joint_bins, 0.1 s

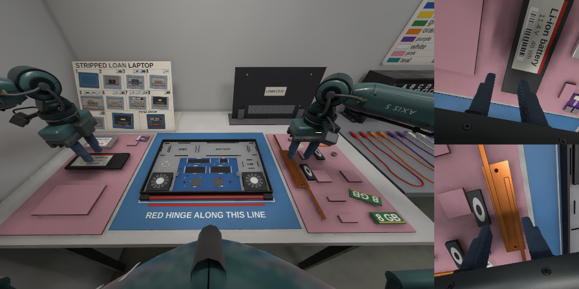R joints 101 61 -96 109 -84 91 -130, 430 -279 72, 0 0 -100, 3 100 0, 43. L joints 119 66 -116 101 -79 88 -61, 444 365 91, 0 0 -100, 100 -4 0, 33. Torso joints 249. Base. Head -2 41. Camera 113 -3 403, 75 -3 -66, -4 -100 0

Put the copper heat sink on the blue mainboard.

126 128 126 128 126 125 128 99 128 128 128 128 128 128 128 75 128 128 128 128 128 128
